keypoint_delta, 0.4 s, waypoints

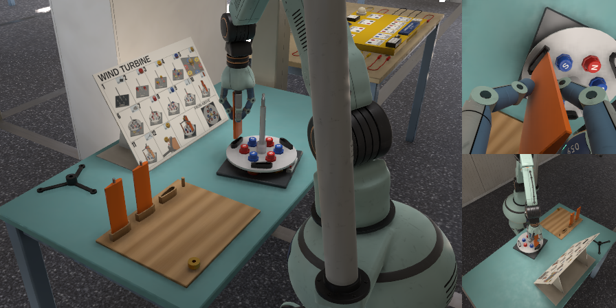R 17 574 1200, 0 100 0, 88 0 -47, 9, tips 0 -14 147, 10 6 144, -10 7 145. Base. Camera 713, 0 50 86, 100 0 0

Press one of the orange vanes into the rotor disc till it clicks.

R500505496507499502491500510t500518490i499490497m507485493 B500500500
